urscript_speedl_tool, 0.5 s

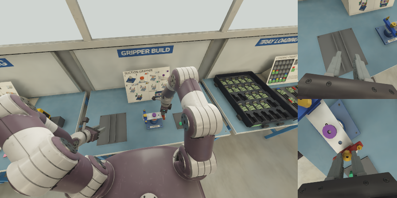R 114 756 443, -1 100 1, 26 -1 97, 23. L -311 689 282, 22 75 62, 94 1 -35, 32. Base. Camera 889, 0 80 60, 100 0 0

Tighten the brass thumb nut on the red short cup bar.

speedl(in_tool([0.000, 0.000, 0.000, 0.01, 0.00, 1.65]), a=5) # right
rq_move(254) # right
speedl(in_tool([0.000, 0.000, 0.000, 0.00, 0.00, 0.00]), a=5) # left
rq_move(168) # left
set_base([0.000, 0.000, 0.000])
